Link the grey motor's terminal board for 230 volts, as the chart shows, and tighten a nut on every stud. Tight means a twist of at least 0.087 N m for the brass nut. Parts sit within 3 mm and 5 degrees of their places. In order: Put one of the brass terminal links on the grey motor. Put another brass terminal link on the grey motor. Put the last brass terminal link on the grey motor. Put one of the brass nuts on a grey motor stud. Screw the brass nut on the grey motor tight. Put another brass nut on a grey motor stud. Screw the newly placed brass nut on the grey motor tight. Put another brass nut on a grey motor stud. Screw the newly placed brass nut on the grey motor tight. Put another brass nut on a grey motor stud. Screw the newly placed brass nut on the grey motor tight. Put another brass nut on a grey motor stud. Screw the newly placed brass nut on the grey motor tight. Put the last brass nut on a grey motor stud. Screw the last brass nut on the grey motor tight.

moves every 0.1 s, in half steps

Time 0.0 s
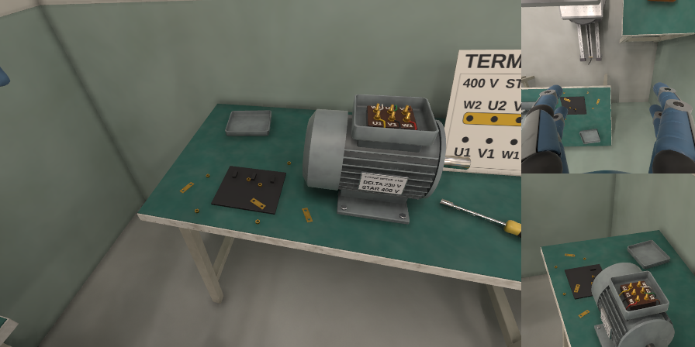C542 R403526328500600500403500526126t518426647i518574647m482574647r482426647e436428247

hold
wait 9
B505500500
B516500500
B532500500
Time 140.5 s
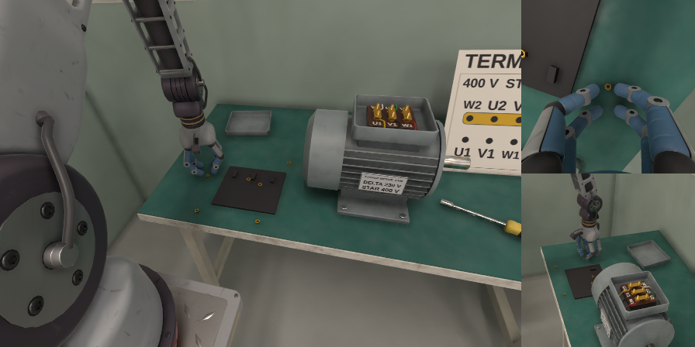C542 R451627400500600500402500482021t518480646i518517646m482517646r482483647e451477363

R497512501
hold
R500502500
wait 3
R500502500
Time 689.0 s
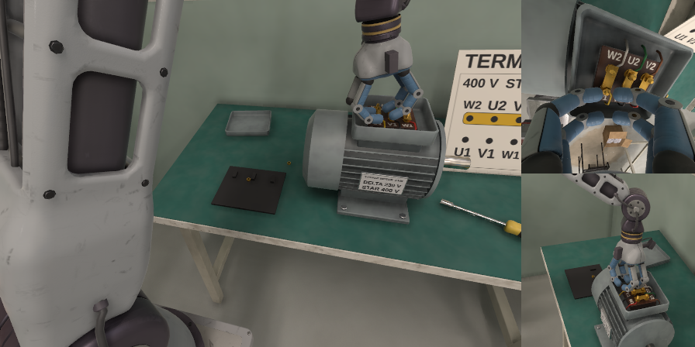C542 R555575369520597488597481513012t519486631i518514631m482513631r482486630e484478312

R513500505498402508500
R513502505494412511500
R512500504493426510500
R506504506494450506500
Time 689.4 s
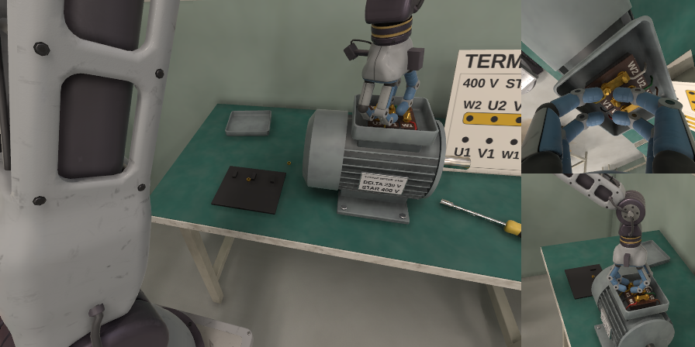C542 R558575370518598497570489570012t519486631i518514631m482513631r482486630e485477310

R503506504499474502500
R502506501500490500500
hold
hold
R499500502t500501500i500498500m500498500r500501500
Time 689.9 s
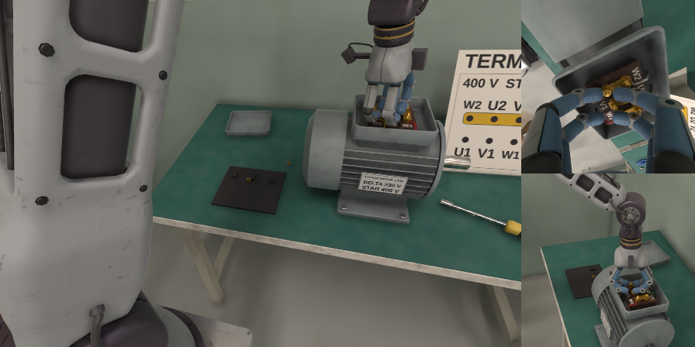C542 R558576371518598499561490578012t519487630i518514631m482513631r482486630e486478310

R497498501t500505500i500495500m500495500r500505500
hold
Rt500504500i500495500m500495500r500505500
Rt500498500i500495500m500495500r500505500
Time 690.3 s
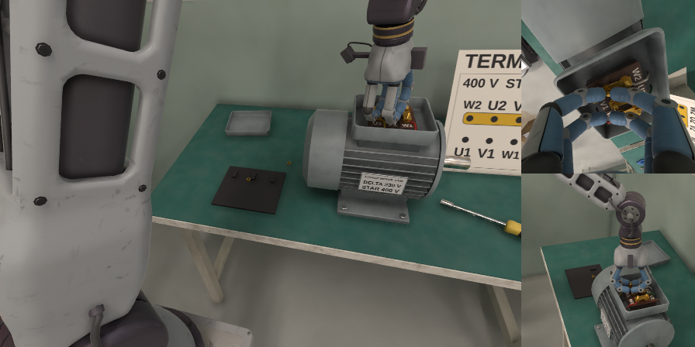C542 R558576371518598499561490578005t519490631i518510631m482508631r482491630e486477310

Ri500500499m500495500r500505500
Rt500503498i500495497m500496498r500504498
Ri500495496m500496496r500504496
Rt500506498i500493497m500495496r500505496
Ri500492496
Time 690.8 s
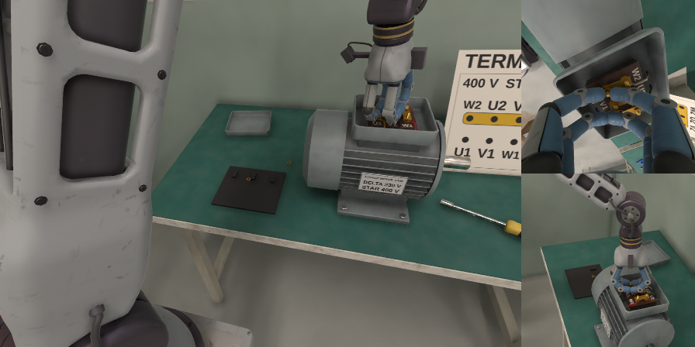C542 R558576371518598499561490578005t519489631i518510631m482506630r482494629e486478310

Rt500506497i500491495m500494497r500506497
Ri500490494m500493496r500507496
Rt500507496i500489494
Ri500488493m500492495r500508495
hold
Rt499508495i500486492m500490494r500510494
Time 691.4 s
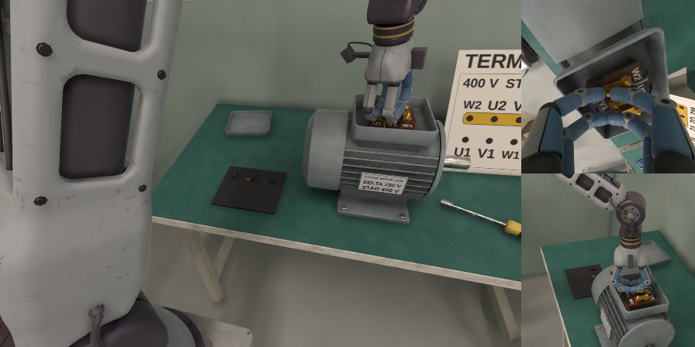C542 R558576371518598499561490578004t519490631i518510631m482506630r482494629e486477310

hold
R500502500500508500500t500509494i500485491m500489493r500511493
R498502499501518498500t500510494i500484490m500488492r500512493
R497502496504528497500
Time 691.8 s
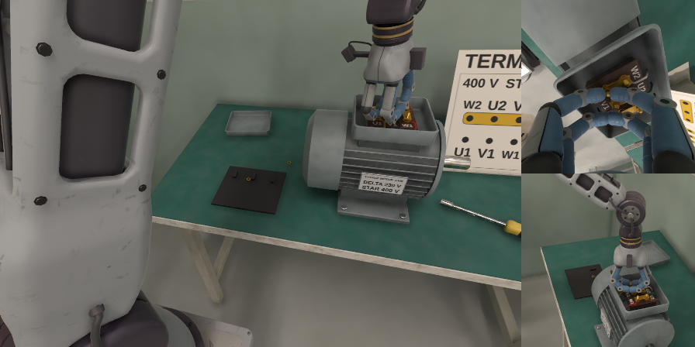C542 R558576370518598498568489573004t518490631i518510631m482505629r482494629e485477310

R495502497504534497500i500483489m500487492r500513492
R495502497503536495500t500511493i500482488m500486491r500513491
R495502497503536495500i500481487r500514491
R495502497503536495500t500512492i500480486m500485490r500515490
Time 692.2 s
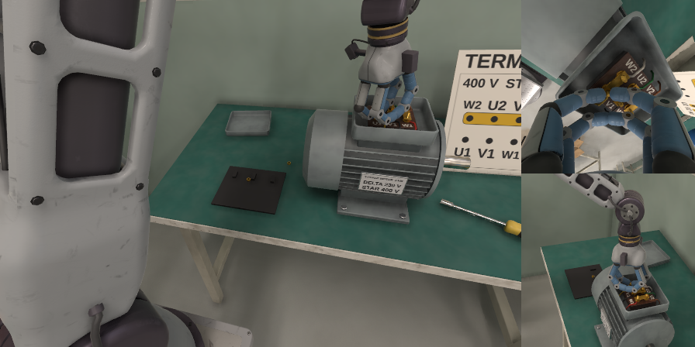C542 R557576370520598496584485552004t518490631i518510632m482505629r482494629e484477310

R495502497503536495500
R495502497503536495500t500513492i500479485m500484489r500516489
R495502497502536496500i500478483m500483488r500517488
R495502497499536497500
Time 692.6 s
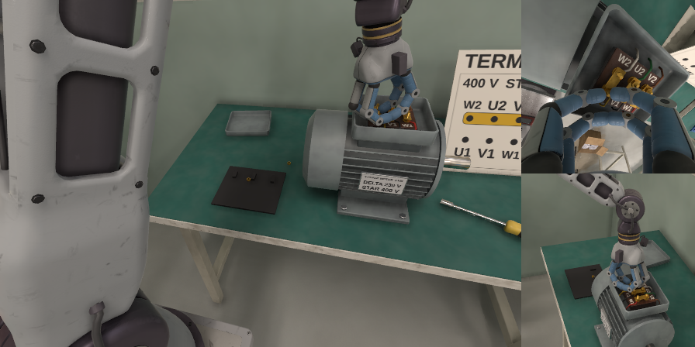C542 R556576369522597492594481528004t518490630i518510632m482505629r482495629e483477310

R496502500499538497500t501514491i500476482m500482487r500518487
R496502500500538500500
R496502500500536500500
R496502500500536500500
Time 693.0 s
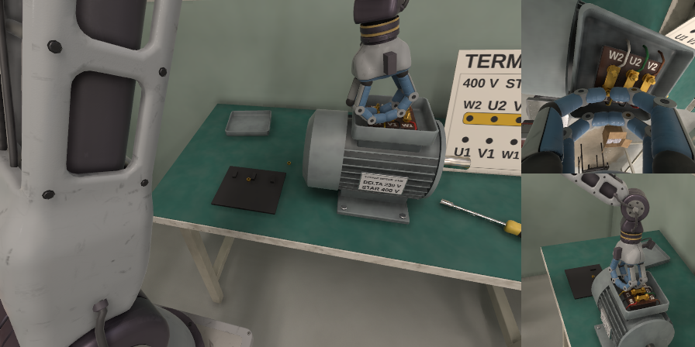C542 R555576369519597486598481502004t519490630i518510632m482505629r482495629e484478312

R496502500500536500500
R496502500500538500500
R495502502500538500500
R496502503500538500500
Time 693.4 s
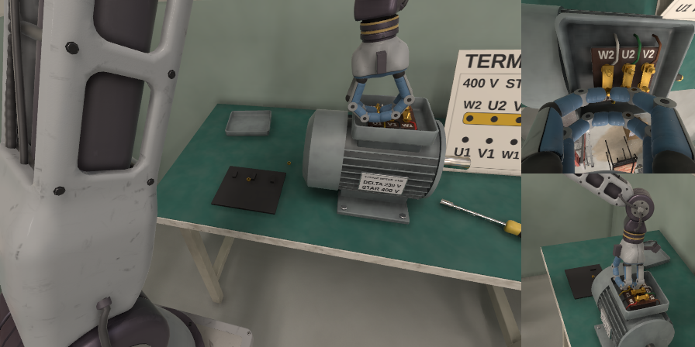C542 R553576369515597482595481475004t519490631i518510632m482505629r482495629e486480314

R496502503500536500500i499476481
R496502503500536500500
R496502503500536500500
R496502503500532500500
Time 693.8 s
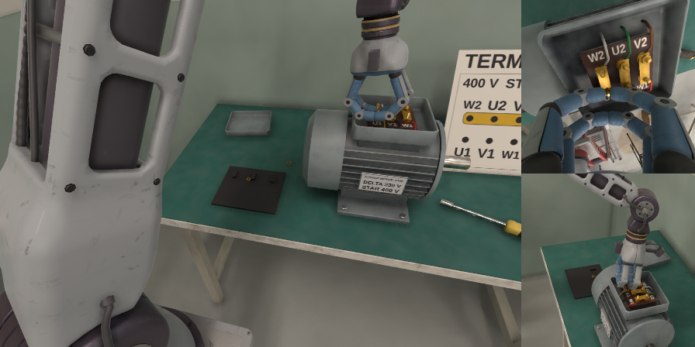C542 R552576369509597479585481452005t519490631i518511632m482505629r482495629e487481316

R497502501499526502500
hold
hold
R500504500500502500500
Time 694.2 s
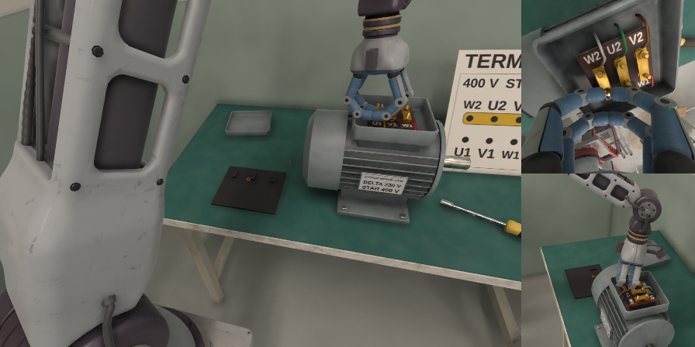C542 R552576370507597478581481445005t519490631i518511632m482505629r482495629e489482317

hold
hold
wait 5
R500504500501506503500
R500502500503512504500
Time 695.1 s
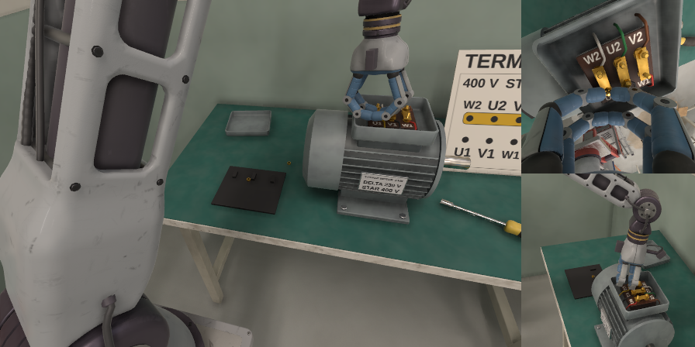C542 R552576370506597478580482443005t519490631i518511632m482505629r482495629e489482317

R500504500504518505500
R499504502505522507500i500475479
R499502502507524508500
R499502502509522509500
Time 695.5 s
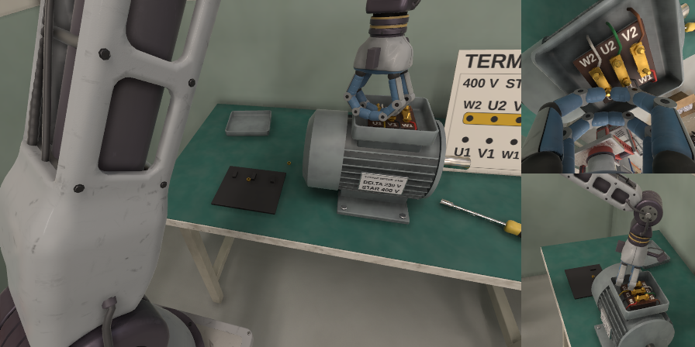C542 R551576370499598482572488431005t519489631i518511632m482505629r482495629e491483317

R499502502507520508500
R499502502506516506500
hold
hold
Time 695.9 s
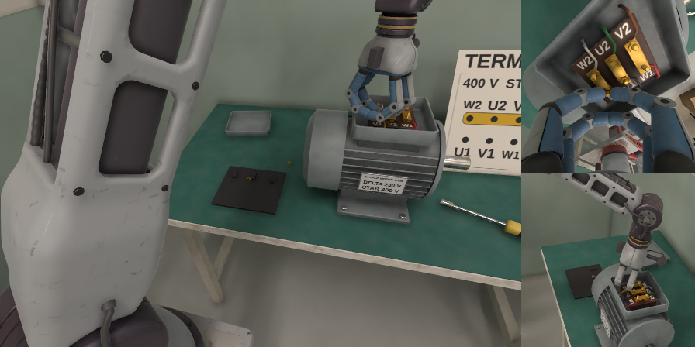C542 R551576370493599487564494423005t519489632i518511632m482505629r482495629e492483316

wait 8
Rt500508495i500485490m500489493r500511493
Rt500501500i500498500m500498500r500502500
Rt500499500i500501500m500500501r500500501
Rm500501500r500499500
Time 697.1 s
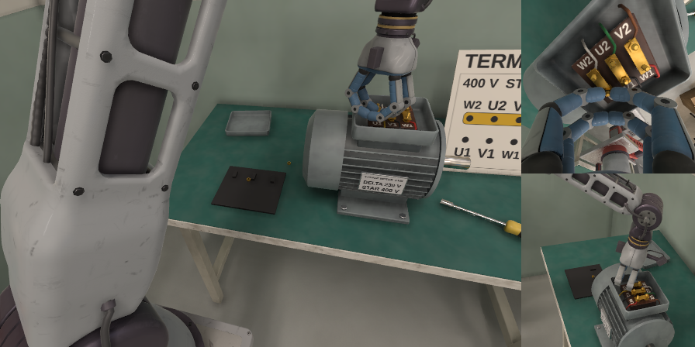C542 R551576370493599487564494423006t519489632i518511632m482506630r482494630e492483316

Rt500498500i500501500
Rt500498500i500502500m500501498r500499498
Rt500496500i500505500m500503499r500497499
Rt500497500i500505500
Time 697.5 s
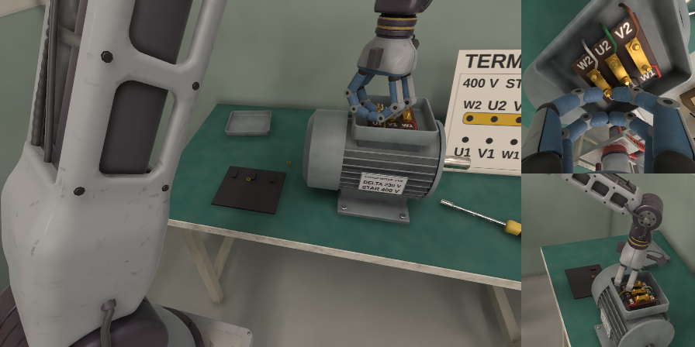C542 R551576370493599487564494423012t519486632i518514632m482508629r482491629e492483316

Rt500499500i500502500m500504501r500496501
hold
R500498500
R500496500m500502500r500499500
R500492500t500500499i500499499r500499500
